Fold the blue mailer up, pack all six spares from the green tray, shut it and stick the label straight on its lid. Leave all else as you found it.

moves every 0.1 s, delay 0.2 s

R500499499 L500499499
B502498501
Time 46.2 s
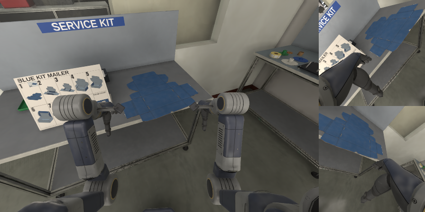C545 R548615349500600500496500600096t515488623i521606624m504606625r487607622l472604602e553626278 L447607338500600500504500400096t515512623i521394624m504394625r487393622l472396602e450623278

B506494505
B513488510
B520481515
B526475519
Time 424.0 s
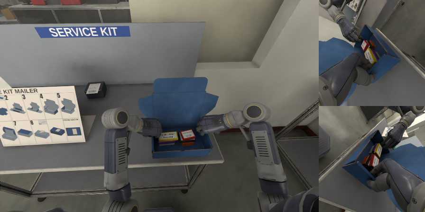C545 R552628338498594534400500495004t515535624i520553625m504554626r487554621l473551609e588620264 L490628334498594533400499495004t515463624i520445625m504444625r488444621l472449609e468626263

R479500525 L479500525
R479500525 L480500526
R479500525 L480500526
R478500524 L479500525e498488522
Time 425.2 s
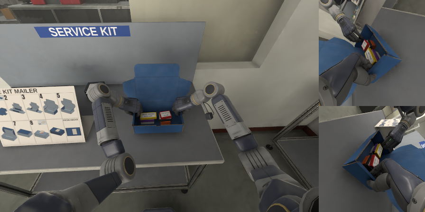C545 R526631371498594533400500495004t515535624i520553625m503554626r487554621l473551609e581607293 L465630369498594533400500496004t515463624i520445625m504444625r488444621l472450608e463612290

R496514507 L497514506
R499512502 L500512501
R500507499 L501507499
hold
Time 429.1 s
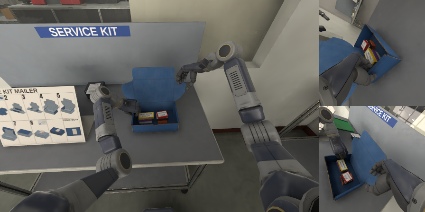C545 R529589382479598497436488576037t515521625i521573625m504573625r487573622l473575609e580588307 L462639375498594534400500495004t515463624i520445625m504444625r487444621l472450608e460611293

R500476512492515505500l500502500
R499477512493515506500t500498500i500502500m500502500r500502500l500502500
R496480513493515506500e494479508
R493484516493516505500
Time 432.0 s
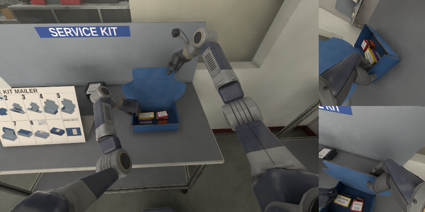C545 R512583403451586489497511599010t515532624i521557626m504557626r488558622l473560609e564573318 L462639375498594534400500495004t515463624i520445625m504444625r487444621l472450608e460611292

Rt500507499m500497499
Rt500503499r500499499l500496500
Rt501512496i499494497m500496498r500497499l500495500
Rt502521492i499489495m501494497r500496498
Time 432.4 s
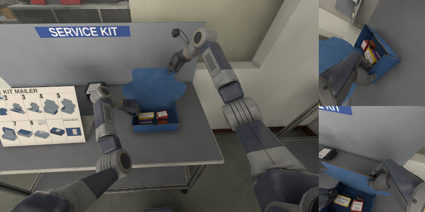C545 R512583403451586489497511599001t515536625i521552626m504552626r488552622l473554609e564573318 L462639375498594534400500495004t515463624i520445625m504444625r487444621l472450608e460611292

Rt503527489i499487494m501492496
Rt503526489r501495498
hold
hold
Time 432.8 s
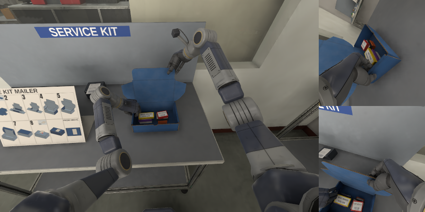C545 R512583403451586489496511599000t515538624i522550625m504551625r487552622l473549609e564573318 L462639375498594534400500495004t515463624i520445625m504444625r487444621l472450608e460611292

hold
Ri497487494
hold
R499498498
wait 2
R500499498
hold
R500499498503501501500
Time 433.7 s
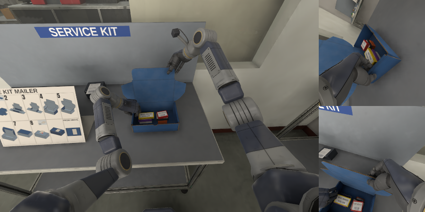C545 R511583402451586489496511599000t516538624i525549625m504551625r487551622l473549609e564573318 L462639375498594534400500495004t515463624i520445625m504444625r487444621l472450608e460611292

R500500497507501501500i495487494r501494497
R500500496510500500500
R499500496512500501500
R499501496514500501500e512522490
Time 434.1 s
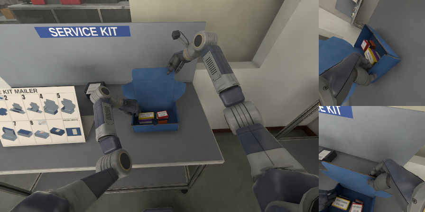C545 R511583402450587495497504600000t516538624i523550625m504551625r487551622l473549609e565576316 L462639375498594534400500495004t515463624i520445625m504444625r487444621l472450608e460611292

R500502495514500501500
R499503495515500501500
R499504495515500501500
R499506495515500500500i498484493r501496498
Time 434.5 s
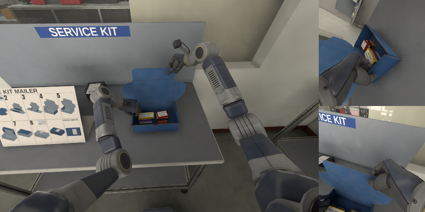C545 R511583402449585514497482598000t516539624i521551626m504551625r487550621l473549609e570586312 L462639375498594534400500495004t515463624i520445625m504444625r487444621l472450608e460611293

R499507496515500500500
R498509497514500500500
R498510498514500500500t501523490i497482491r501497499
R498512498514500500500
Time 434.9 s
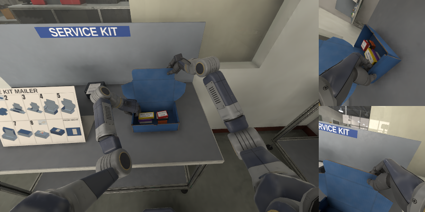C545 R512583401448579533497460591000t517539624i523552626m504550625r488549621l473549609e573597306 L462639375498594534400500495004t515463624i520445625m504444625r487444621l472450608e460611293

R498513499514501500500
R498515500514501500500e499521482
R498517500515500500500 Li500518492m500508496r500503499l501499500
R498518499515500500500t501521491m501492496
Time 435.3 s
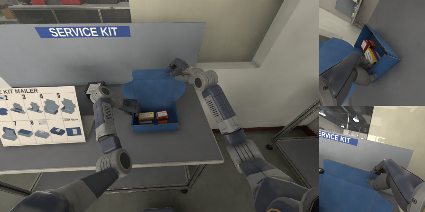C545 R512584401447569550498440580000t517540623i521554626m504551625r488549621l473549609e573606299 L462639376498594534400500495004t515463624i520445625m504444625r487444621l472450608e460611293

R498519499515500500500
R498520499514500500500
R498521500514501500500t500519491i499480491m500491495r500495498 Lm501507497
R498521500514501501500
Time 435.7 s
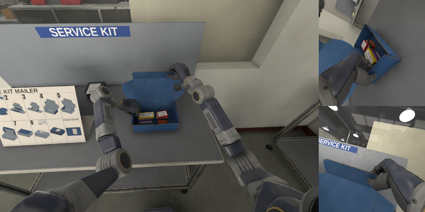C545 R512586401447553566499422562000t517541623i521554626m505552626r488551622l473549609e573613291 L462639376498594534400500495004t514463624i520445625m503444625r487444621l472449608e460611294

R498521500514500501500
R499520500515500500500t501519492i500481492m501490495r502492496
R499518501515500500500
R499518501515500501500
